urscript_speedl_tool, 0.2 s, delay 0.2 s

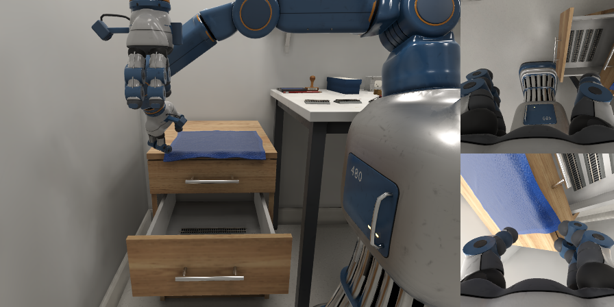R -179 210 862, 18 78 60, -48 60 -64, 53, tips 0 -39 116, 15 37 117, -15 37 117. L -120 43 487, 0 100 0, -3 0 100, 115, tips 0 72 116, 15 -71 117, -15 -71 117. Camera 563, 0 29 96, 100 0 0

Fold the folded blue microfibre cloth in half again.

speedl(in_tool([0.011, 0.063, 0.064, 0.31, -0.28, -0.53]), a=5) # right
rq_move(136) # right
set_thumb([0.000, 0.000, 0.000]) # right
set_index([0.000, 0.000, 0.000]) # right
set_middle([0.000, 0.000, 0.000]) # right
speedl(in_tool([0.000, 0.000, 0.000, 0.00, 0.00, 0.00]), a=5) # left
rq_move(0) # left
set_thumb([0.000, 0.000, 0.000]) # left
set_index([0.000, 0.000, 0.000]) # left
set_middle([0.000, 0.000, 0.000]) # left
